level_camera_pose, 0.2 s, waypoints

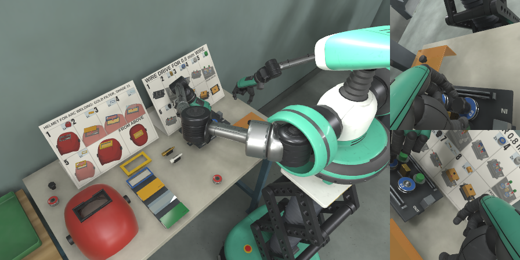R 220 879 1012, 0 100 0, -90 0 44, 32, tips 15 14 124, 15 79 125, 6 44 74, -10 40 66, -21 39 59. L 30 924 896, -1 100 0, -99 -1 17, 20, tips 15 -23 124, 15 -71 125, 7 -45 64, -10 -42 57, -22 -41 52. Base. Camera 1032, 0 73 68, 100 0 0
R555720503500600500410500544032t500500500i500500500m500500500r500500500l500500500 L507731474499600500401499517020t500500500i500500500m500500500r500500500l500500500 B500500500

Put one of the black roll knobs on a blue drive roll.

R555720503499600499410500545033t500499500m500499499l501500499 L507731474500600500408500462020i500499500m500502508r500502506l500501504
